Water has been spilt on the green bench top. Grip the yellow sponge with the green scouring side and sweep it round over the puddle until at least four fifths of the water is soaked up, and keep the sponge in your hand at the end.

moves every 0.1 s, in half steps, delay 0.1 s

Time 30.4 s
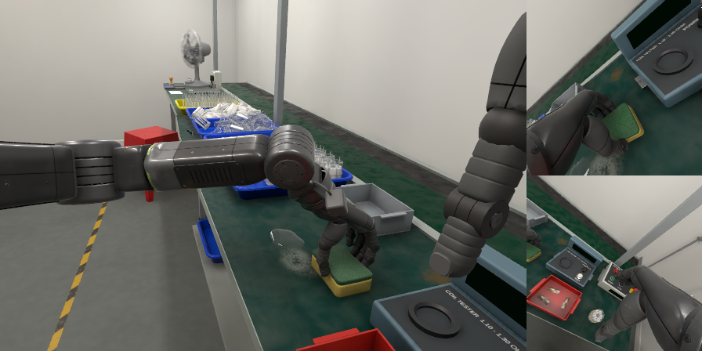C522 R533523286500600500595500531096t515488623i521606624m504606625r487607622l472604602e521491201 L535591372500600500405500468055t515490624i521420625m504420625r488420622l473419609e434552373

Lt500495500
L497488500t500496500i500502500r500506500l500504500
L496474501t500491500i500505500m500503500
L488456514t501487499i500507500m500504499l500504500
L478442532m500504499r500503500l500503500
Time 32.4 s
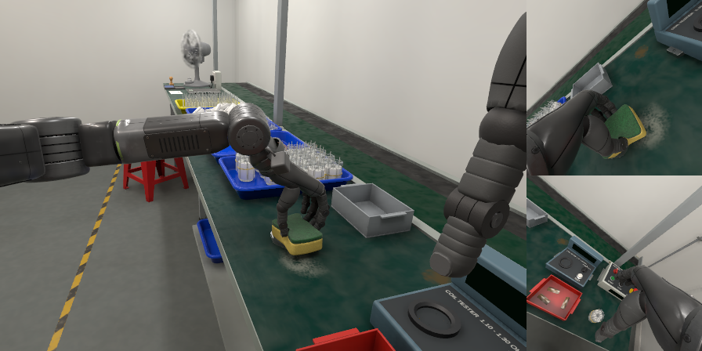C522 R533523286500600500595500531096t515488623i521606624m504606625r487607622l472604602e521491201 L519590396500600500405500468047t516487625i521425625m504426625r487430622l473429609e418546378

L480514494
L462506492
L450502503
L453502518
L464502535
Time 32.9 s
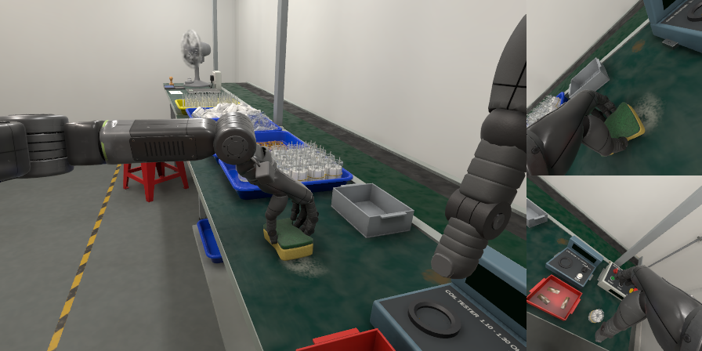C522 R533523286500600500595500531096t515488623i521606624m504606625r487607622l472604602e521491201 L512591397501600501405501468047t516486625i521424626m504425625r487429622l473429609e411543378

L479502545
L499502548
L519502543
L535500530
L544500516
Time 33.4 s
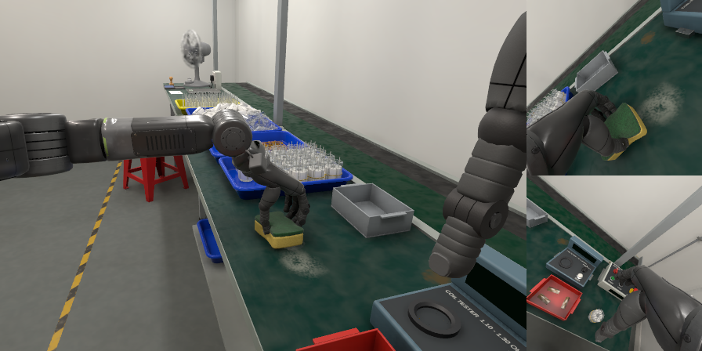C522 R533523286500600500595500531096t515488623i521606624m504606625r487607622l472604602e521491201 L512592406500600500405500468048t517488625i521425625m504426625r487430622l473429609e412544378

L547498497
L543498478
L532498461
L518498449
L498500446500500500500t501494500
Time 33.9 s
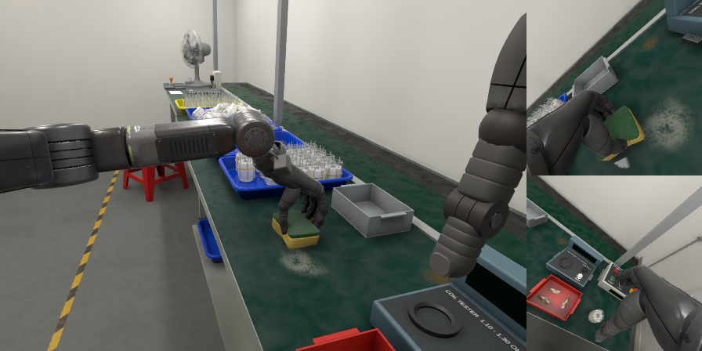C522 R533523286500600500595500531096t515488623i521606624m504606625r487607622l472604602e521492201 L521592404500600500405500467048t514489625i521425625m504426625r487430622l473429609e422548377

L480500450
L464500465
L454500481
L453500501
L459500518
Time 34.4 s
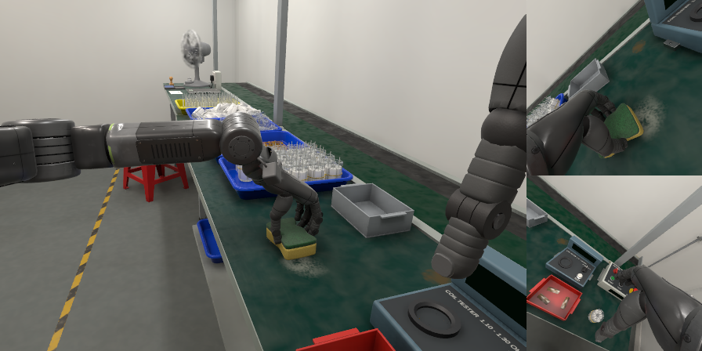C522 R533523286500600500595500531096t515488623i521606624m504606625r487607622l472604602e521491201 L514591396500600501405501468048t515487625i521424626m504425625r487429622l473429609e413545378

L473502532
L487502541e499492501
L504502538
L515500533
L527500519
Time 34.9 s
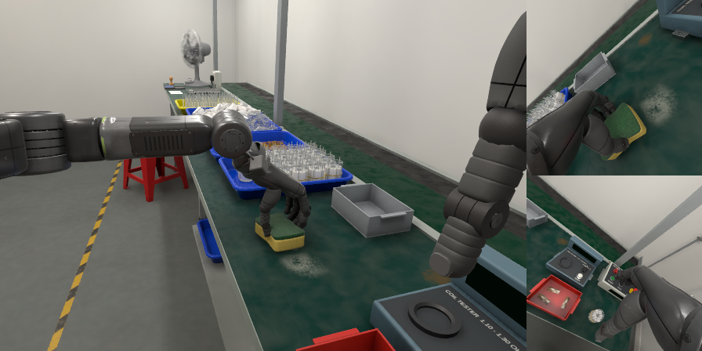C522 R533523286500600500595500531096t515488623i521606624m504606625r487607622l472604602e521491201 L512592404500600500405500467048t517489625i521424625m504426625r487430622l473429609e413544378

L531498509
L530500493
L526496484
L520484478
L519464479
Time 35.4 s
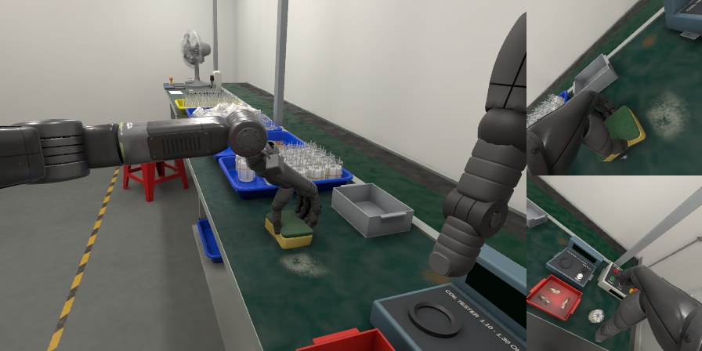C522 R533523286500600500595500531096t515488623i521606624m504606625r487607622l472604602e521492201 L518591404500600500405500467049t514489625i521425625m504426625r487430622l473429609e420546377

L514436483
L509412489
L503406492
L500416494
L497448497
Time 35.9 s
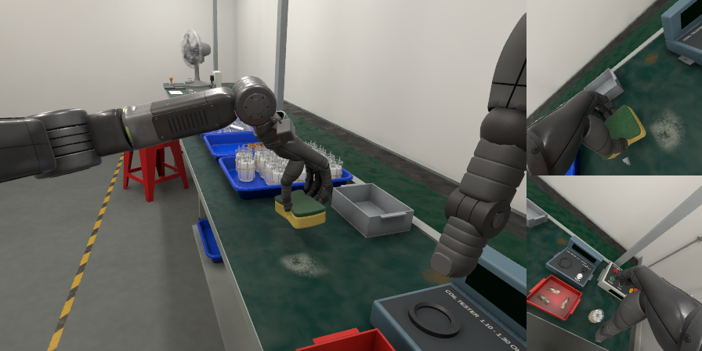C522 R533523286500600500595500531096t515488623i521606624m504606625r487607622l472604602e521491201 L521575401500600500405500467048t515489625i521425625m504426625r487430622l473429609e422543378

L499478499
hold
hold
hold
hold
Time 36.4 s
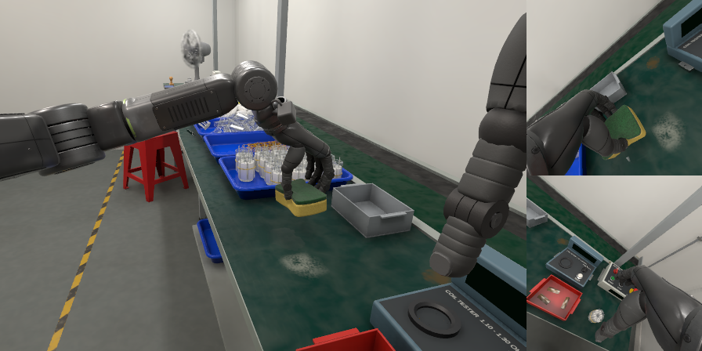C522 R533523286500600500595500531096t515488623i521606624m504606625r487607622l472604602e521491201 L521571401500600500405500467048t515489625i521425625m504426625r487430622l473429609e424541378

hold
hold
hold
hold
hold
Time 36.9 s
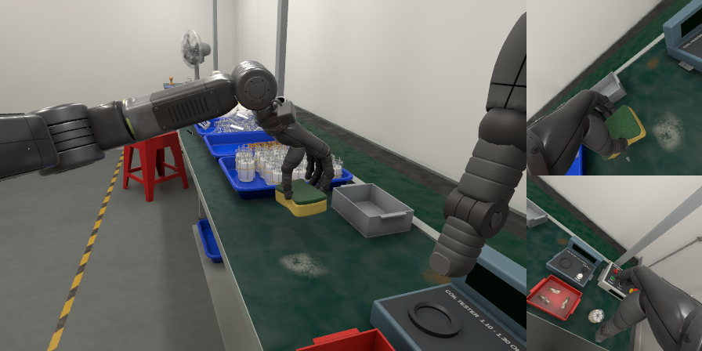C522 R533523286500600500595500531096t515488623i521606624m504606625r487607622l472604602e521491201 L521571401500600500405500467048t515489625i521425625m504426625r487430622l473429609e424541378

hold
hold
hold
hold
hold
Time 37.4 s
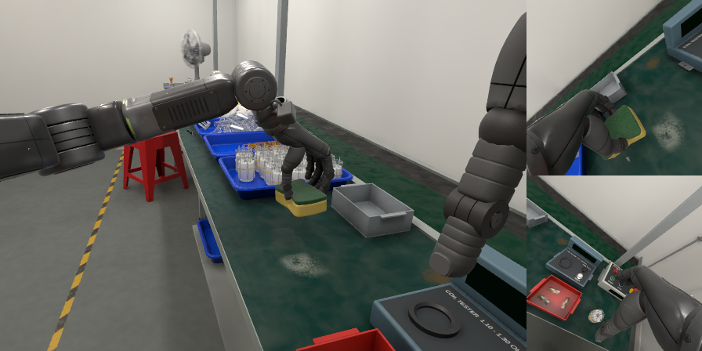C522 R533523286500600500595500531096t515488623i521606624m504606625r487607622l472604602e521491201 L521571401500600500405500467048t515489625i521425625m504426625r487430622l473429609e424541378

hold
hold
hold
hold
hold
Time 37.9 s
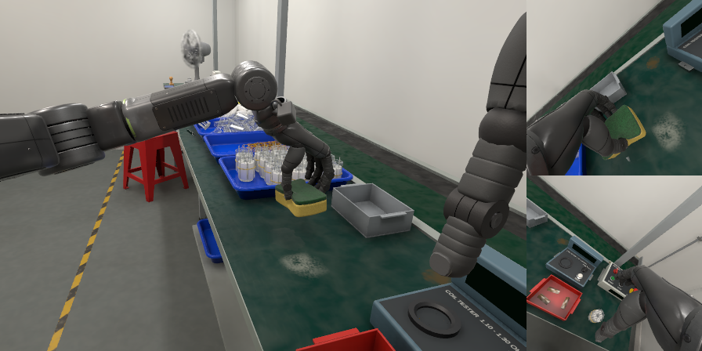C522 R533523286500600500595500531096t515488623i521606624m504606625r487607622l472604602e521491201 L521571401500600500405500467048t515489625i521425625m504426625r487430622l473429609e424541378

done
